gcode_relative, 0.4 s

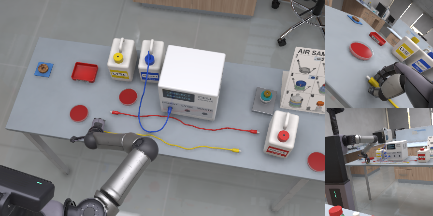R 515 -84 863, 9 17 -98, 98 -19 5, 22, tips 13 22 105, 18 58 105, 3 57 105, -10 55 102. Base. Camera -174 -448 2538, 42 4 -91, -3 -100 -6

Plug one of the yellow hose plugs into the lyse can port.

G91 G1 X0.0 Y2.4 Z-1.5 A0.0 B0.0 C0.0 S22.7
M100 (thumb) -1.1 0.5 -0.1
M100 (index) -0.1 -1.2 0.8
M100 (ring) 0.2 -0.9 0.1
